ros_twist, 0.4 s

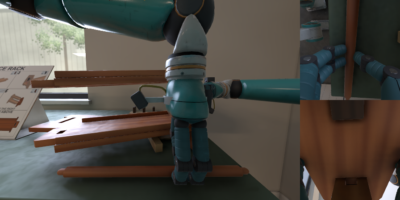R 487 -160 151, -12 99 -5, -99 -12 -1, 126, tips 0 -80 142, 12 83 141, -12 77 144. L 329 -91 28, 0 0 -100, 99 -16 0, 9, tips 0 13 144, 12 -13 146, -12 -13 146. Base. Head -9 6. Camera 178 -13 159, 98 -15 -10, -15 -99 0

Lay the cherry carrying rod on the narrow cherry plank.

right_twist: {linear: {x: 0.000, y: 0.000, z: 0.000}, angular: {x: 0.00, y: 0.00, z: 0.00}}
right_gripper: {position: 0.126}
right_thumb: {thumb_x: 0.000, thumb_y: 0.000, thumb_z: 0.000}
right_index: {index_x: 0.000, index_y: 0.000, index_z: 0.000}
right_middle: {middle_x: 0.000, middle_y: 0.000, middle_z: 0.000}
left_twist: {linear: {x: -0.002, y: 0.032, z: 0.122}, angular: {x: 0.01, y: -0.01, z: 0.18}}
left_gripper: {position: 0.000}
left_thumb: {thumb_x: 0.000, thumb_y: 0.000, thumb_z: 0.000}
left_index: {index_x: 0.000, index_y: 0.000, index_z: 0.000}
left_middle: {middle_x: 0.000, middle_y: 0.000, middle_z: 0.000}
cmd_vel: {linear: {x: 0.000, y: 0.000}, angular: {z: 0.000}}
head: {pan: 0.00, tilt: 0.00}
